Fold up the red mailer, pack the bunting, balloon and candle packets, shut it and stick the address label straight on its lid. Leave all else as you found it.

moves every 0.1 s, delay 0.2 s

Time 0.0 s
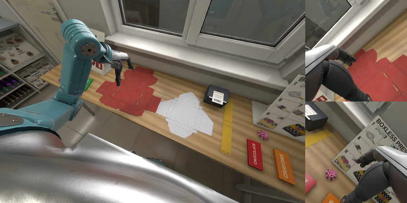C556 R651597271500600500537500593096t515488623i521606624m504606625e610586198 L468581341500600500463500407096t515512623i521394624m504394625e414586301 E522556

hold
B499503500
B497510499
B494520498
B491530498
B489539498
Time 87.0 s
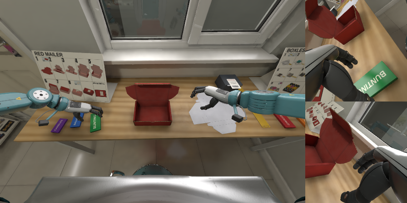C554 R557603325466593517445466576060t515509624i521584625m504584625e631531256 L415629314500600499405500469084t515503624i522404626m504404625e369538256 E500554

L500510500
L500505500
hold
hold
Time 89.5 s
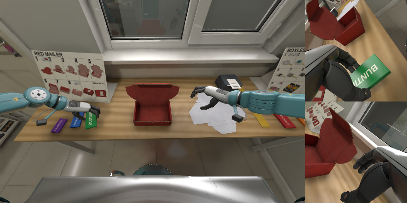C554 R557603325466593517445466576060t515509624i521584625m504584625e631531256 L415624313500600500405500469051t516487624i521421625m504421625e368539253 E500554

Le500507498
Le499511494
L500500499e499511494
Le499510494
Le499509494
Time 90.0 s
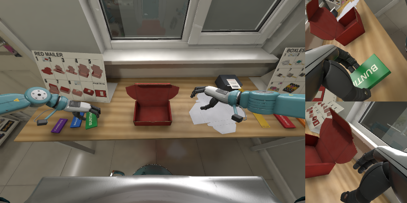C554 R557604325466593517445466576060t515509624i521584625m504584625e631531256 L416624313500600500405500469051t516487624i521421625m504421625e368541252 E500554

Le500509496
Le500509496
Le500510495
Le500510494
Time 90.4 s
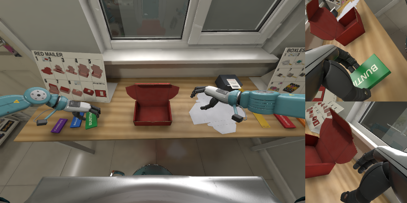C554 R557603325466593517445466576060t515509624i521584625m504584625e631531256 L416624313500600500405500469051t516487624i521421625m504421625e368545250 E500554

Lt500486498i500508499m500506499e501510496
Le501510496
Le501511496
Le501512494
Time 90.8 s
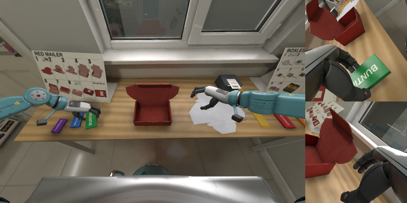C554 R557603325466593517445466576060t515509624i521584625m504584625e631531256 L416624313500600500405500469051t515487624i521421625m504421625e368550248 E500554

Le502513495
Le503514496
Le503515495
Le504517495
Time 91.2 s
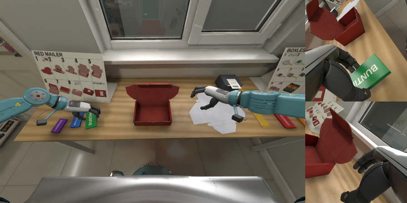C554 R557603325466593517445466576060t515509624i521584625m504584625e631531256 L416624313500600500405500469051t515487624i522421625m504421625e368554246 E500554

Le506520494
Le507522494
Le509524494
L500500501e512527494
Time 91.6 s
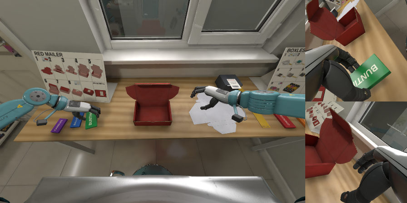C554 R557603325466593517445466576060t515509624i521584625m504584625e631531256 L416624313500600500405500469051t515487624i522421625m504421625e370562243 E500554

Le515530495
Le517532496
Le520532497
L503496500500498500500e521529498
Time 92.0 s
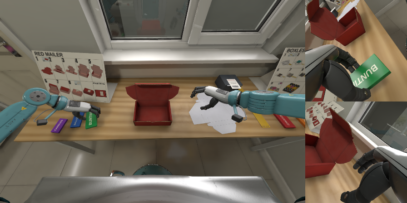C554 R557603325466593517445466576060t515509624i521584625m504584625e631531256 L416624313500600500405500469051t515487624i522421625m504421625e375573241 E500554

L514480500500487500500e513518493
L528464500500475501500e505507492
L542464501500471501500e506507499
L551474502500473500500e514514510
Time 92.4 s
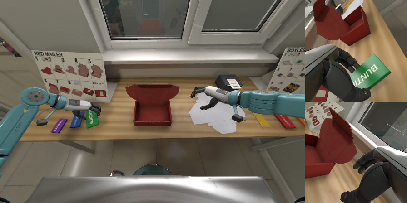C554 R557603325466593517445466576060t515509624i521584625m504584625e631531256 L419619313500600500410500457051t515487624i522421625m504421625e382584239 E500554

L550485503500479499500e523521515
L544491502500484499500e544535516
L541494500500486499500e571547514
L546496500500485499500e592547512
